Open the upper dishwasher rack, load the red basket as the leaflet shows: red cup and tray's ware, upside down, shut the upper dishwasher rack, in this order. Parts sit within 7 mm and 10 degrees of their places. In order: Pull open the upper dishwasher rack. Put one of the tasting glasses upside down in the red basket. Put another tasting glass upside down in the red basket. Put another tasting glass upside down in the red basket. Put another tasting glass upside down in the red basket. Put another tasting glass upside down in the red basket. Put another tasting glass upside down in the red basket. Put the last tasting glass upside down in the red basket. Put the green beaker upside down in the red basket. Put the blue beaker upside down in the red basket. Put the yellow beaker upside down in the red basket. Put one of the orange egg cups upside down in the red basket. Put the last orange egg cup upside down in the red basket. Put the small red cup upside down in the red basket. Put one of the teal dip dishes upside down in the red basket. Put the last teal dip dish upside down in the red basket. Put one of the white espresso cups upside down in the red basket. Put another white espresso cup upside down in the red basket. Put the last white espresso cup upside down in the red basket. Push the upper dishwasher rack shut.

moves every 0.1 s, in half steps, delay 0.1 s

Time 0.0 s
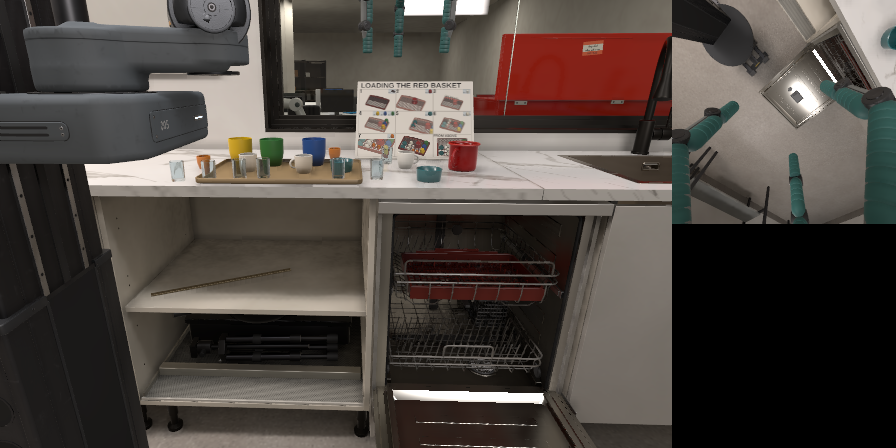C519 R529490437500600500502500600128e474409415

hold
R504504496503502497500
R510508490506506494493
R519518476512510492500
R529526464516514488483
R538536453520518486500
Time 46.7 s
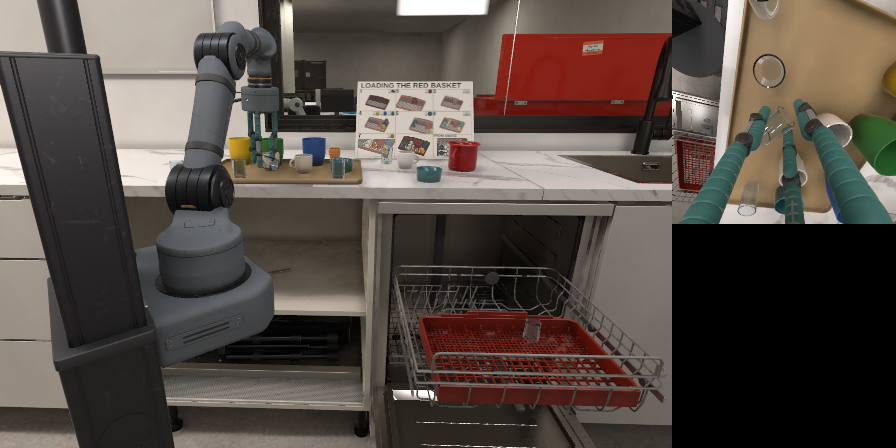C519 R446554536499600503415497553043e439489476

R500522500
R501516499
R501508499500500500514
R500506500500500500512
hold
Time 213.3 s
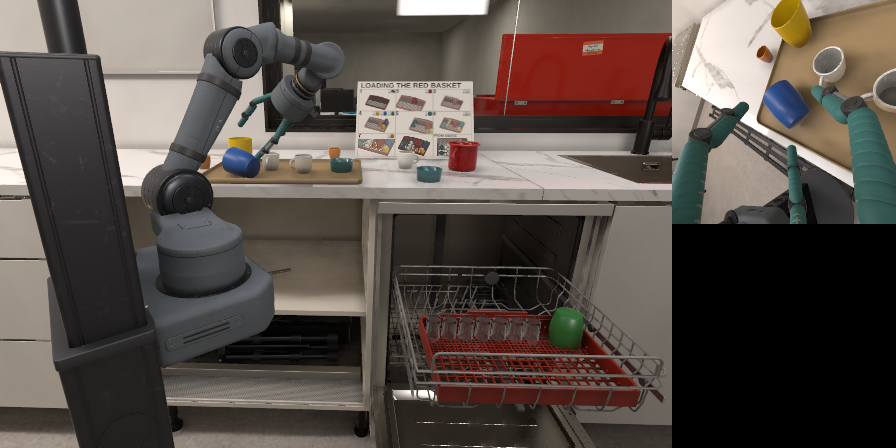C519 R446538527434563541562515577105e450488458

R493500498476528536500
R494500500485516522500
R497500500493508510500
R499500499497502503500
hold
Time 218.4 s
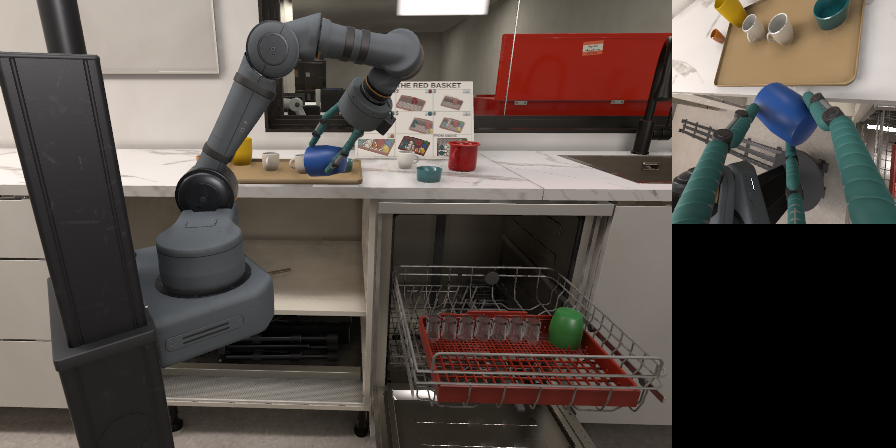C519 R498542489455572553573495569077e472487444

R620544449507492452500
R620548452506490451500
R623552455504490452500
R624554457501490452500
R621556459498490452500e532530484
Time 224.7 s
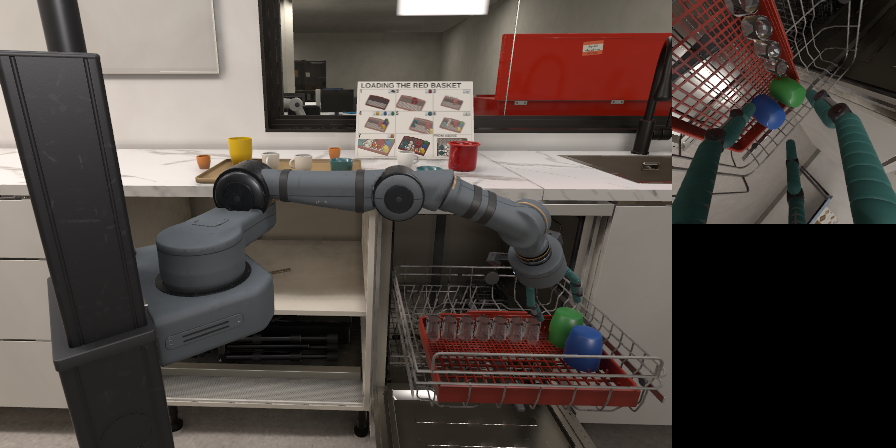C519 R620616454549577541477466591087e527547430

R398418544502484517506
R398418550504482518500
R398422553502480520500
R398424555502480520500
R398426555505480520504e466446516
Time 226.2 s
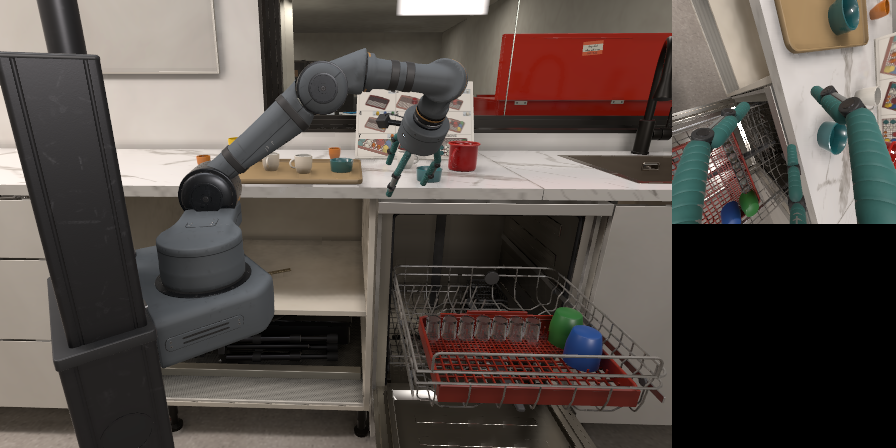C519 R537556499482577561456438565105e492503446

R393446574511474523500
R395448575511476523505
R393450576512476524500
R392454575514474523506e488504539
R393458576514476523500e485514542
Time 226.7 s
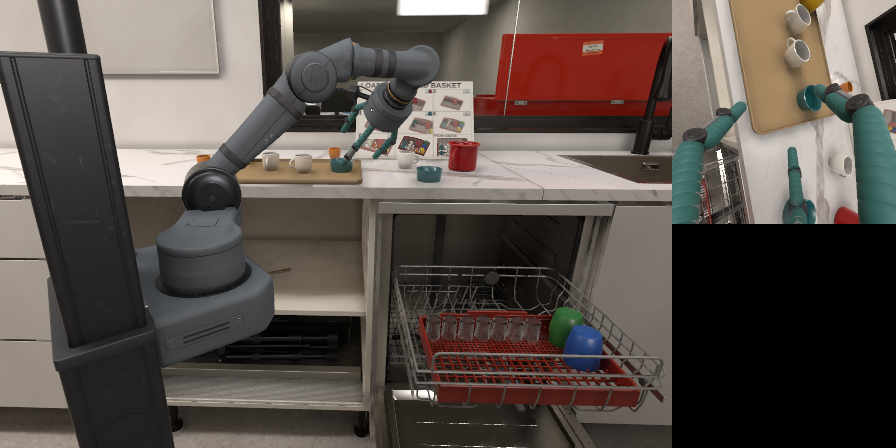C519 R508542519454565561457424549111e487499455

R393462579514476523500
R393466579514476523500
R396470579514478523500
R395474581515478522500
R395480581515480522500
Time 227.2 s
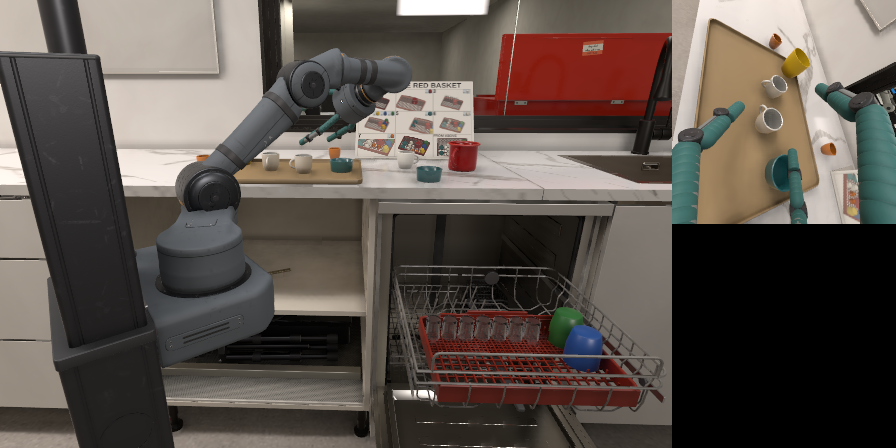C519 R479532540429546554465411531115e482502468

R395486584516480523500e480542563
R396494585516480523500e480554569
R397502586516482523500e478556570
R402508585515484522500e480560572
R413512577514486520500e483562566
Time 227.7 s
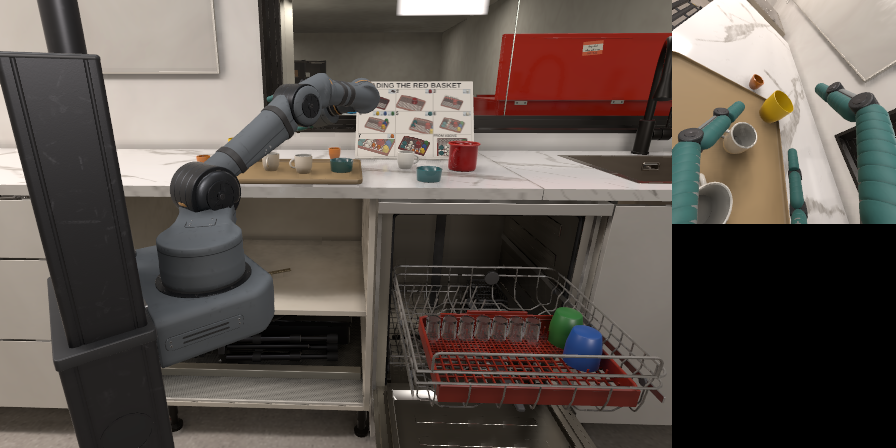C519 R450529562412524541480403513115e477514486

R428514566512490519500e486560558
R452512548510494513500e492550541
R472508532505498509500
R490504515
R498502507
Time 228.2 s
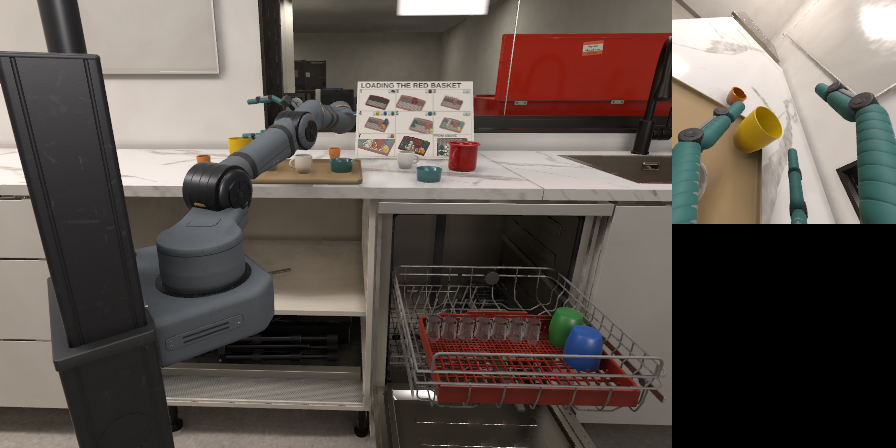C519 R432532577405508532493400503115e475529501

hold
hold
hold
hold
R501500501
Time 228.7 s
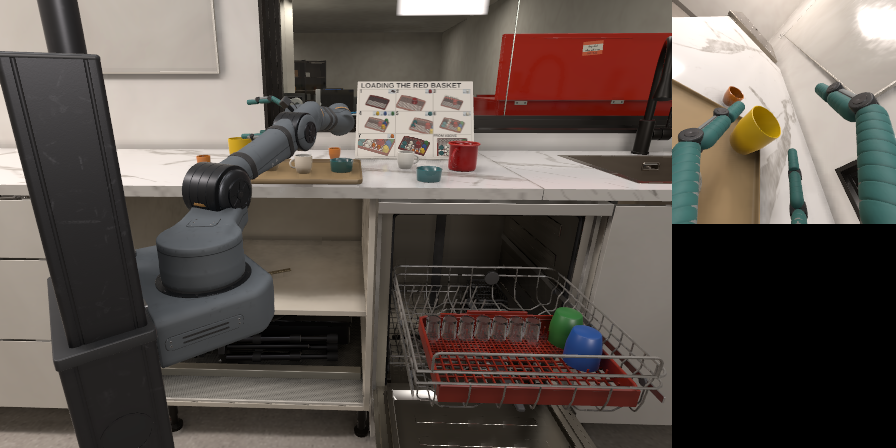C519 R431532577406507533493400503115e474529501

hold
R503502500
hold
R501500501
hold
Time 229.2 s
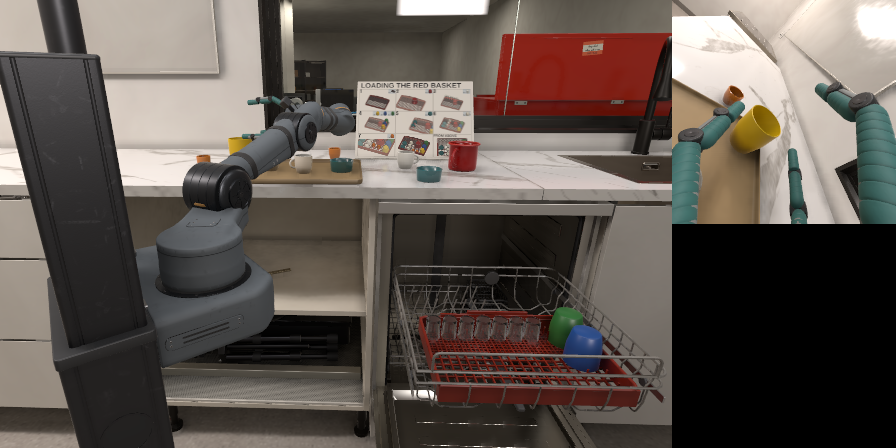C519 R432532577406507533493400503115e475529501

R499502501
R491506503
R483512505500500500495
R473518509
R467522512501500501492
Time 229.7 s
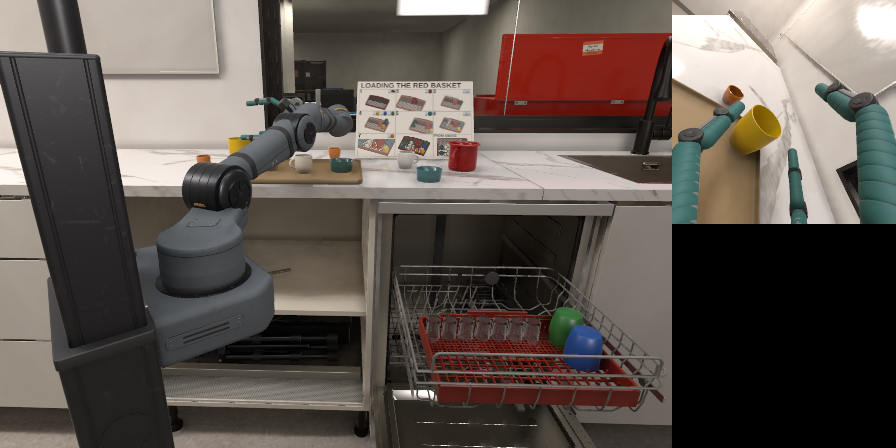C519 R430533578406507533493400503114e473530501

R461526515
R466526513
R471522511
R481514507
hold
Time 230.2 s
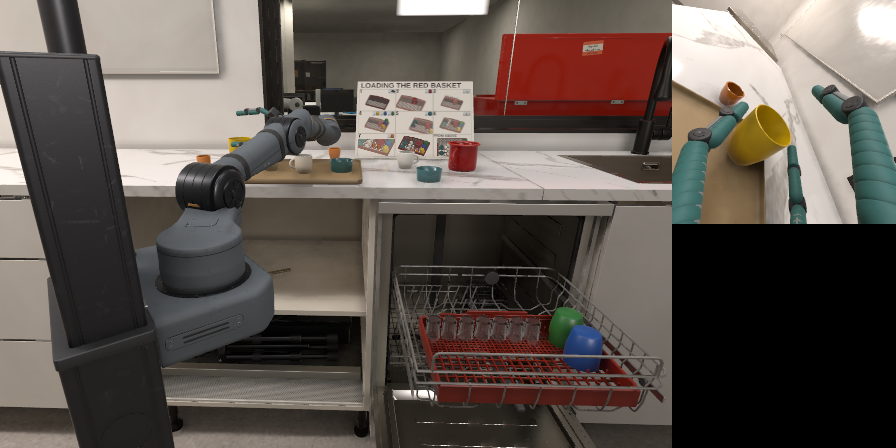C519 R421540581406506533494400502106e467532503

R499502501500502497460
R499502501501502499460
R496502501500500500460
R497502500500500500460
R500500500500500500460
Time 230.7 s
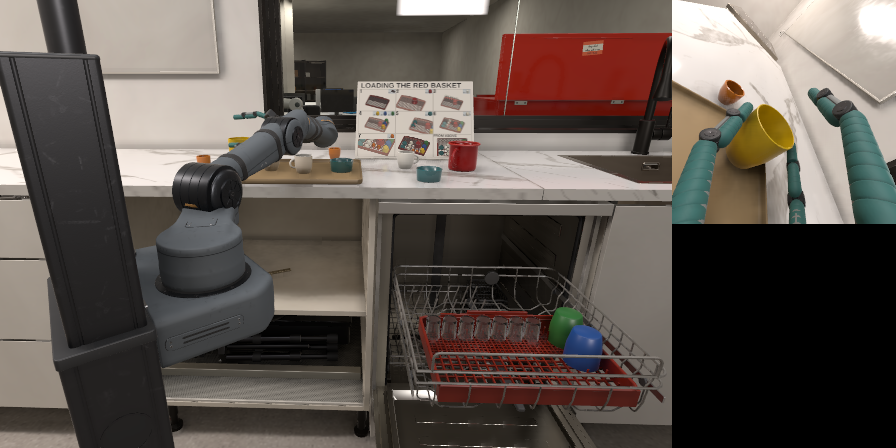C519 R419541582406507534493400502090e466532503

R500500500500500500460
R501500501500500500460
hold
hold
hold
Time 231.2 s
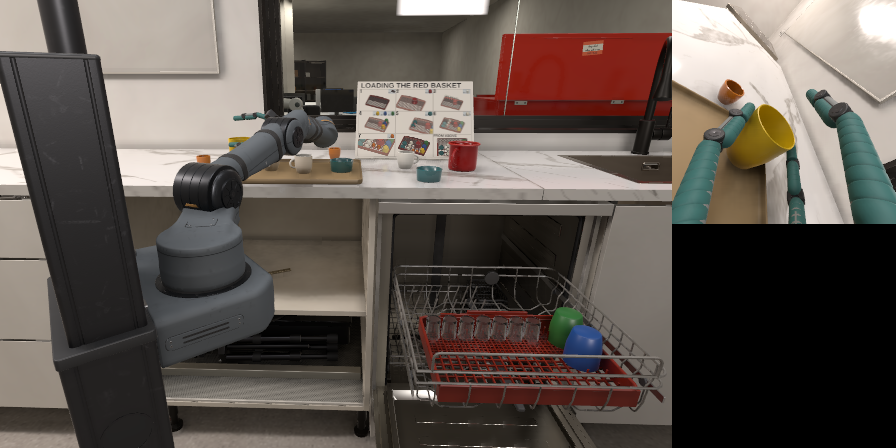C519 R420541582406507534493400502088e466532503

hold
hold
R499498499
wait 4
R499492499
R499482496
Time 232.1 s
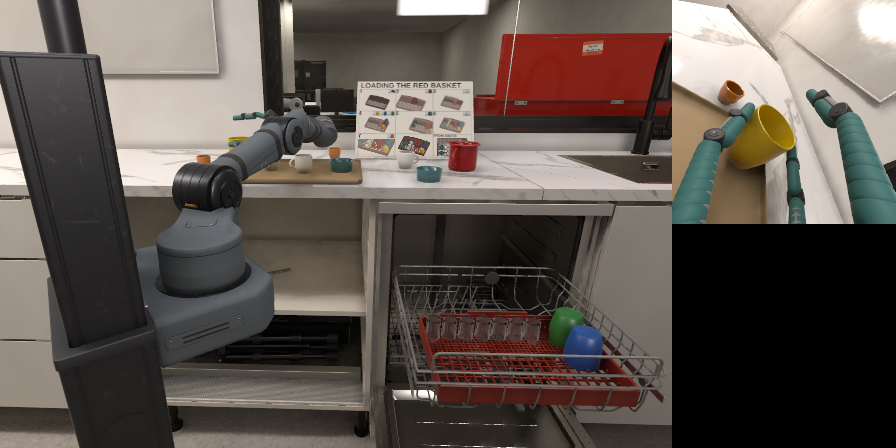C519 R419541582406507534493400502088e466532503

R499464490
R500452483
R499456482
R498468486
R500484494
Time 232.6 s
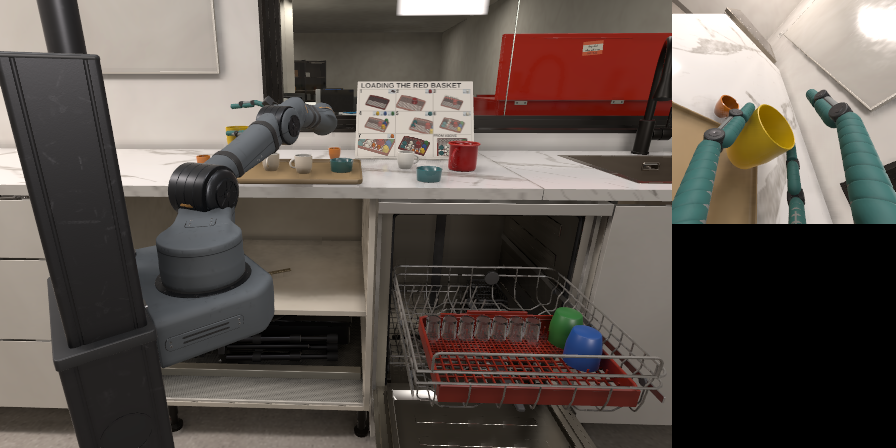C519 R419531578406507534493400502088e464525500

hold
hold
hold
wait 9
R499498499499500499500
R496496493496500493500
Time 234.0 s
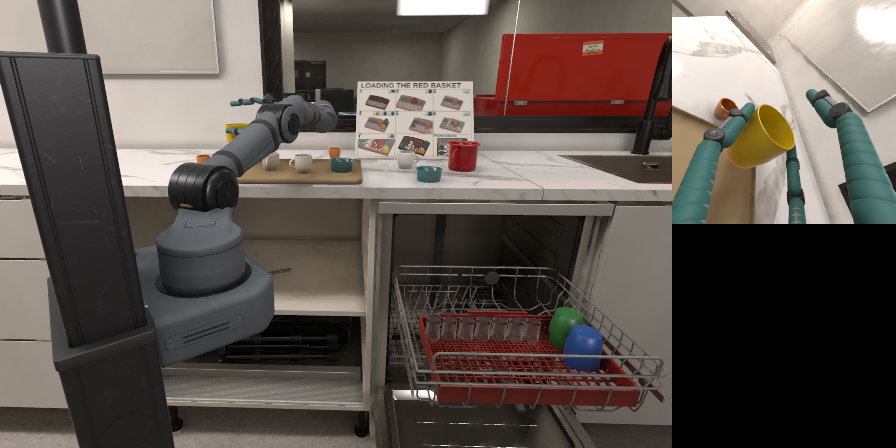C519 R419530578406507534493400502088e464524500

R493492484493500487500
R491488470487502474500e478454474
R486486456480502461500
R480488441474502450500
R482496432470504440500
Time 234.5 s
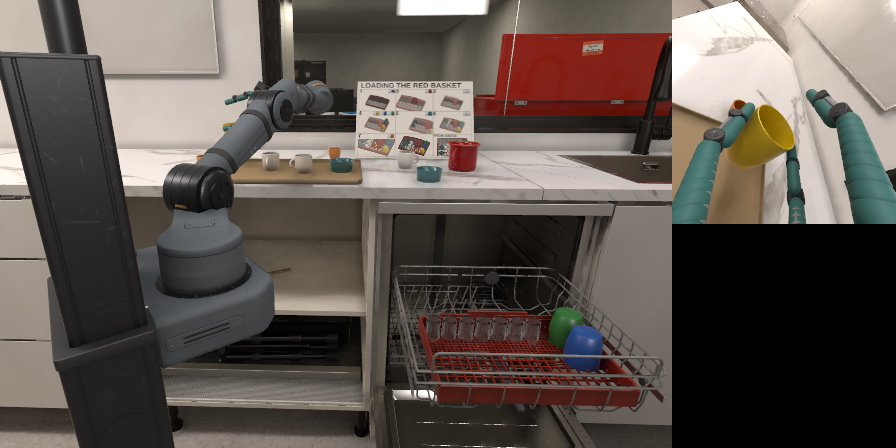C519 R417527572410527533475404512088e460514494

R485508429468504437500
R489522428468506434500
R499540432468508434500
R506554434468508434500
R516568441471508437500
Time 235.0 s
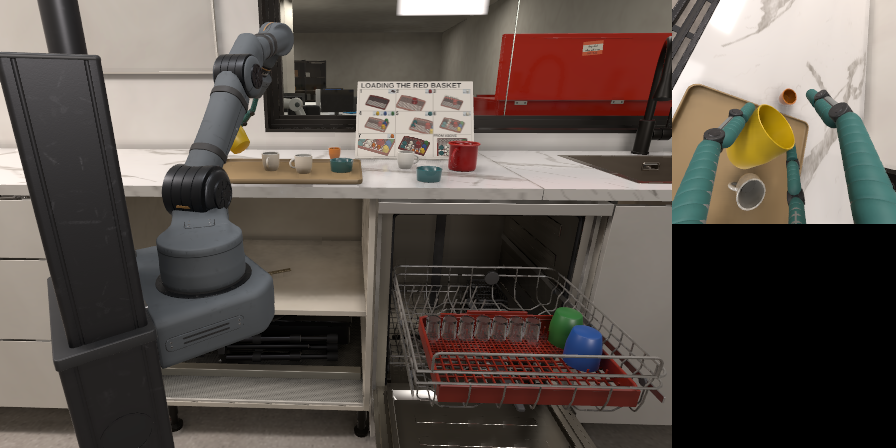C519 R414531554444579523430439538088e444497484

R521578450473508443500
R521576461480506453500
R518568475485504464500e449504493
R512550486492502480500e465508498
R506534494496502493500
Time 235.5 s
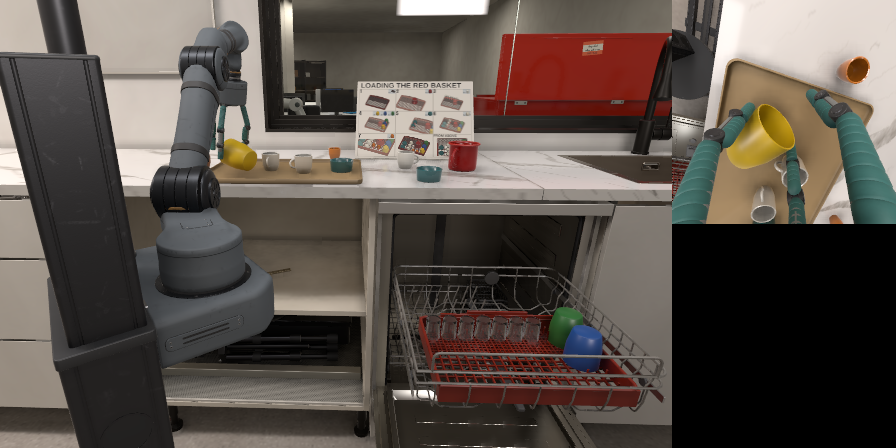C519 R419549542487599508415485551088e428494480

R501518499
R500508500499500499514
R500502500500498497512
R500502500500500500500
hold
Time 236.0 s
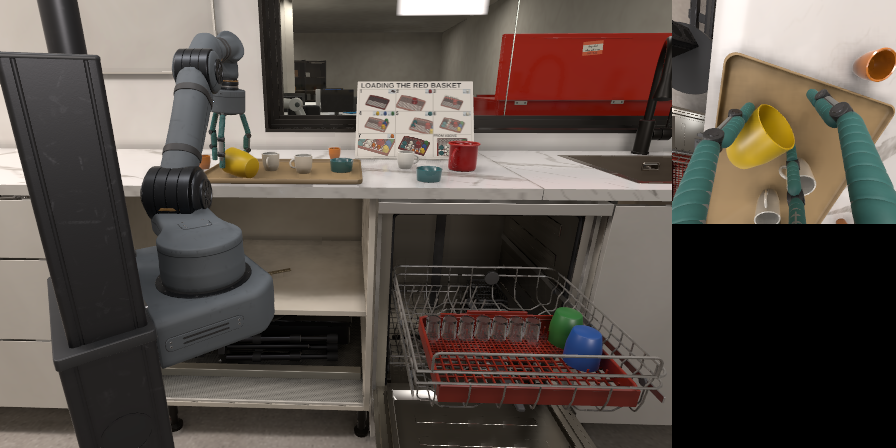C519 R420554541492599506415490552092e425495480

R500500500
hold
hold
hold
R500494500
R501488499
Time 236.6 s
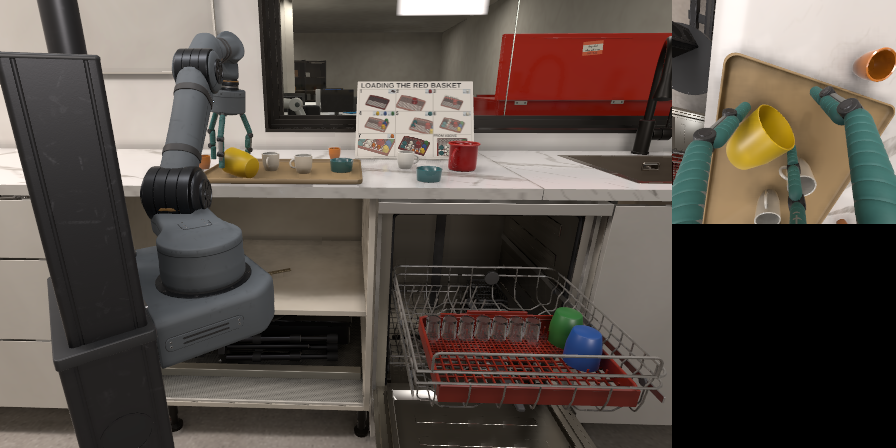C519 R420554541491599506415489552100e425495480

R506476500501508504500
R513466499501520513500
R524458496501538521500
R536452494499554531500
R544454486496566540500
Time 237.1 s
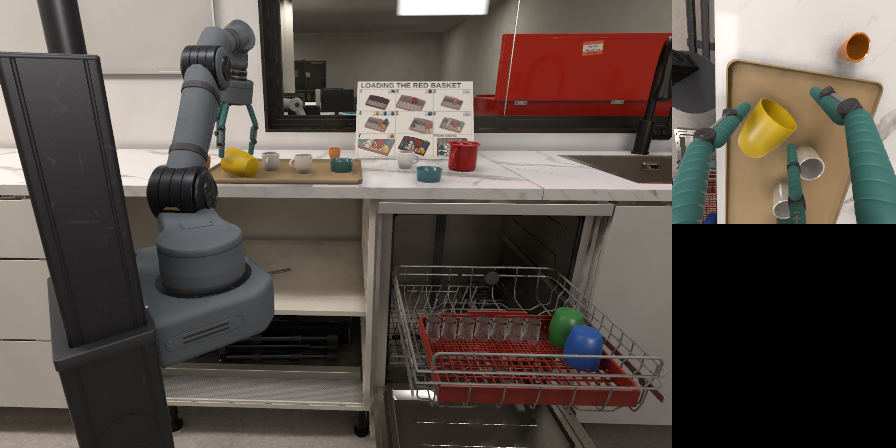C519 R424545541481598509430480568100e430493479

R554460479492572546505
R557468473487574551500
R556476469482572553500
R552486467476568556500
R546492470472564557500e547506474
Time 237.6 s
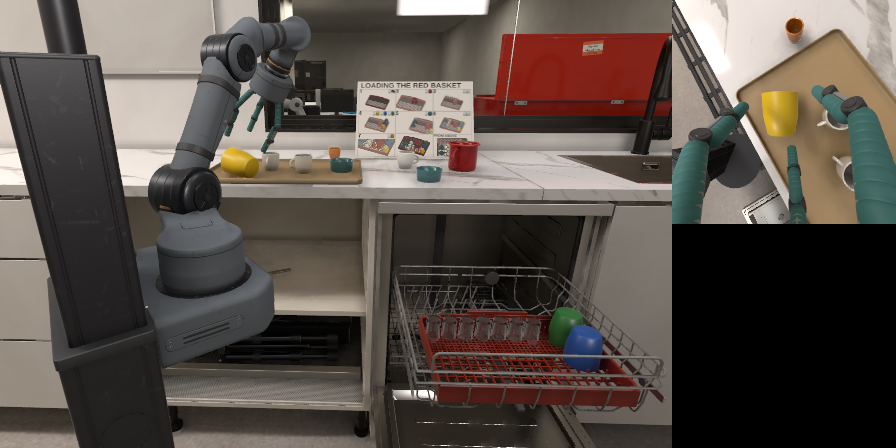C519 R438536534449583523501474597105e446489469

R537500475467560559500e546514484
R525504479463556560500
R517508486457550563500
R513510490455544562500
R507510496458536557500
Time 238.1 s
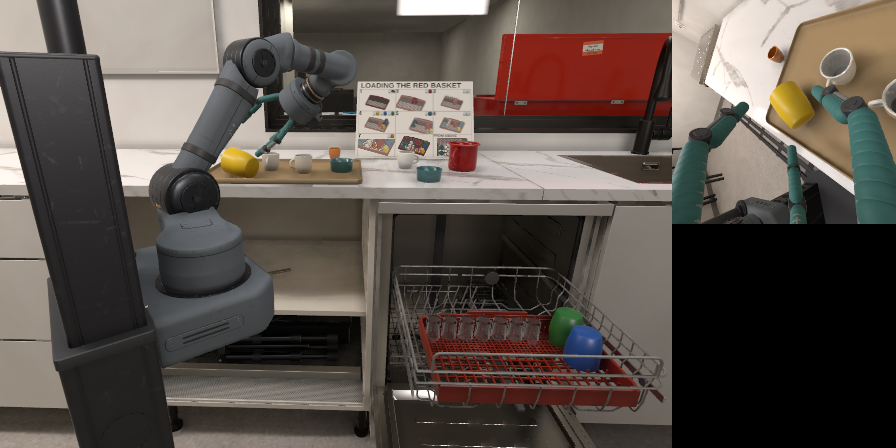C519 R446537528424555533554525581105e458492464

R501508499463530549500
R499506499472520535500
R500506500484510521500
R500504500493504510500
hold
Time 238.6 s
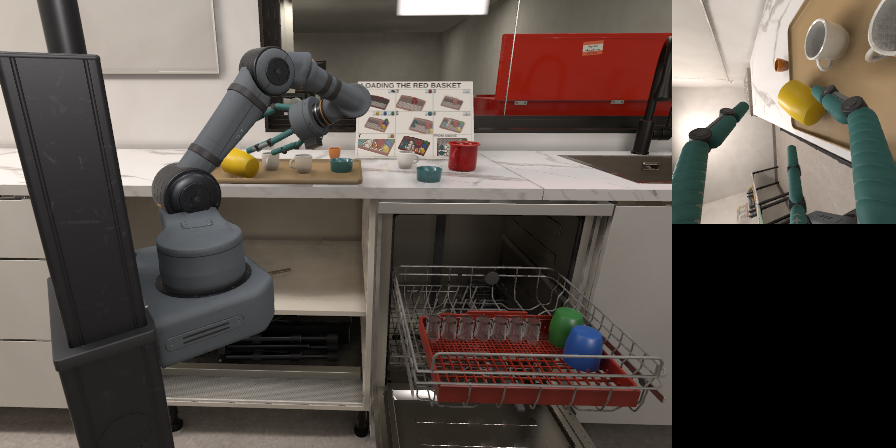C519 R447539528415536538552563557105e465496465

hold
R496504501
R490512504500500500494
R480522508500502500500
R471530511500502500491
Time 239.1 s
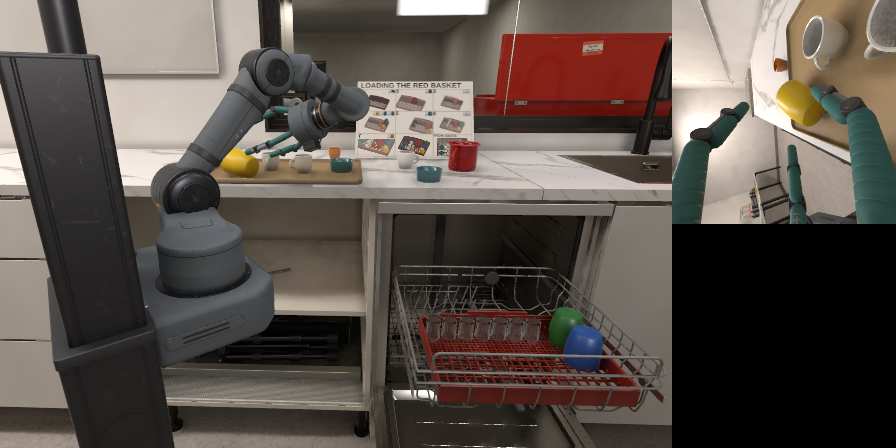C519 R445541528415536538552563557101e465496465

R467536512501502499500
R466538513
R471532511499502499500e480512502
R477526508499502499500
R486516505
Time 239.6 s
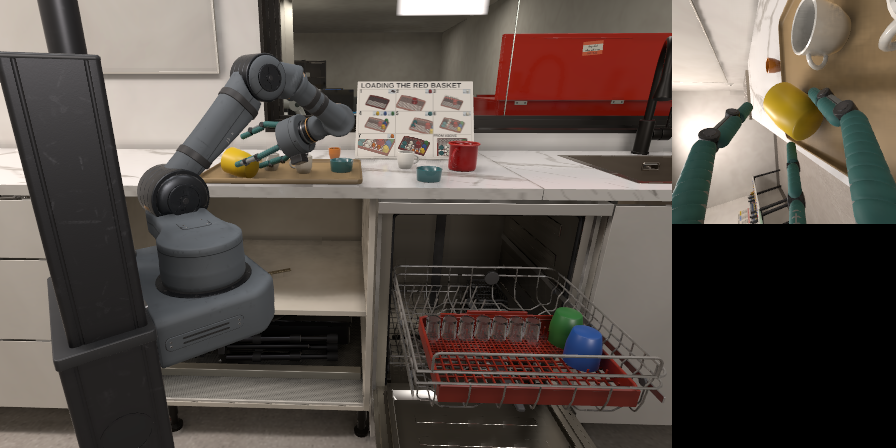C519 R437550532416536539553563556095e460498466

R494508503500500500460
R499504501500500500460
R499502501500500500460
R499500501500500500460
R500500500500500500460
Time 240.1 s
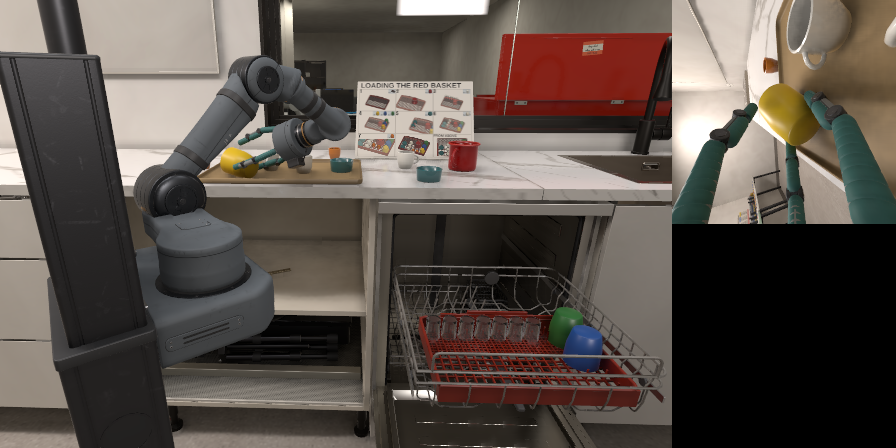C519 R435552532416536540553563556080e459499466

R501500499500500500490
R501500499500500500490
R500500500500502500490
hold
hold
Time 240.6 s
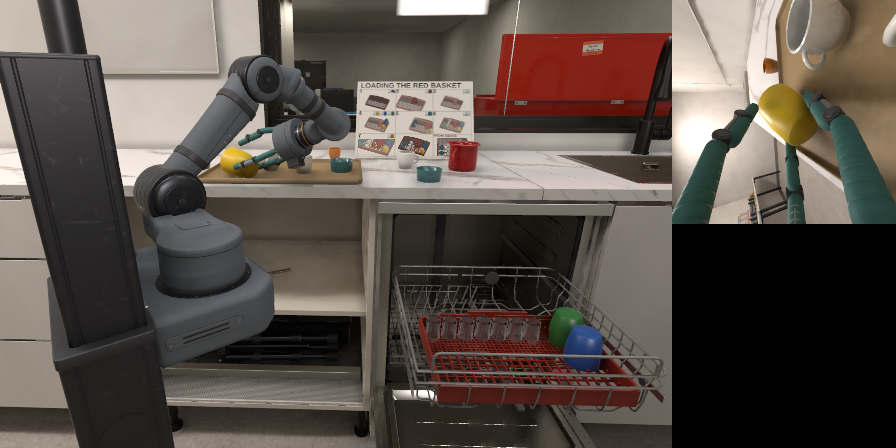C519 R435552532416536540554563556078e459499466

hold
R500490500
R501480499
R507464493
R510454488
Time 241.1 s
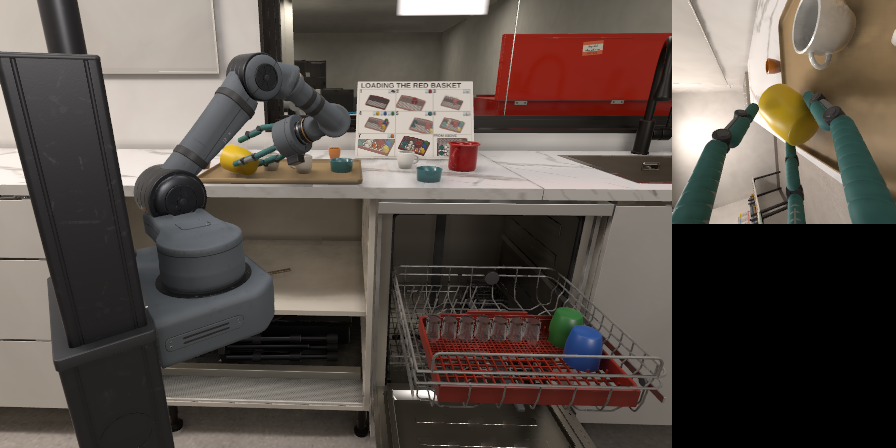C519 R435549532416536540554563556078e458498466

R512456486500498500500
R507468490
R506484497
hold
R500500500
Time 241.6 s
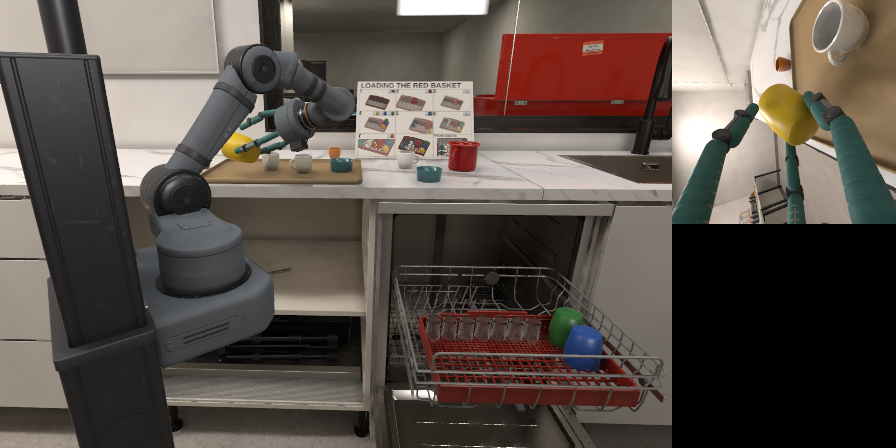C519 R438540529416537540554563556078e458495463

hold
R501498499
R512494492502500496500
R525490482504500490500
R545482466506500483500
R564476451508500476500
